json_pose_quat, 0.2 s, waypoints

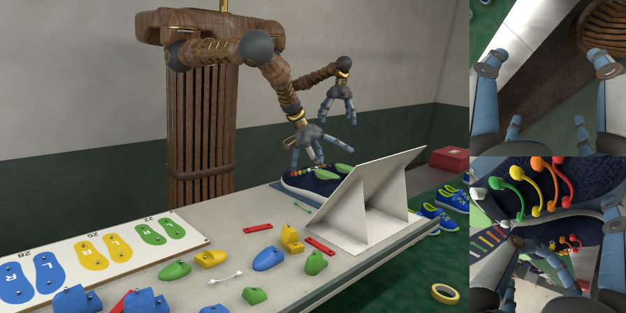R 510 193 109, 42 34 -84, -51 86 9, 0, tips 0 -8 163, 131 0 169, 0 9 164, -131 0 169. L 267 605 220, 0 0 -100, 0 -100 0, 195, tips 0 110 179, 110 0 179, 0 -110 179, -110 0 179. Base. Camera 1336 -947 557, -74 60 -31, 62 79 4
{"right": {"position": [0.510, 0.193, 0.109], "rotation": [0.258, -0.242, 0.928, 0.116], "gripper": 0.000, "thumb": [0.000, -0.008, 0.163], "index": [0.131, 0.000, 0.169], "middle": [0.000, 0.009, 0.164], "ring": [-0.131, 0.000, 0.169]}, "left": {"position": [0.267, 0.605, 0.220], "rotation": [0.001, 1.000, 0.000, -0.001], "gripper": 0.195, "thumb": [0.000, 0.110, 0.179], "index": [0.110, 0.000, 0.179], "middle": [0.000, -0.110, 0.179], "ring": [-0.110, 0.000, 0.179]}, "base": [0.000, 0.000, 0.000]}

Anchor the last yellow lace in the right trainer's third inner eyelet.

{"right": {"position": [0.514, 0.196, 0.109], "thumb": [0.000, -0.004, 0.160], "middle": [0.000, 0.005, 0.161], "ring": [-0.130, 0.000, 0.169]}}
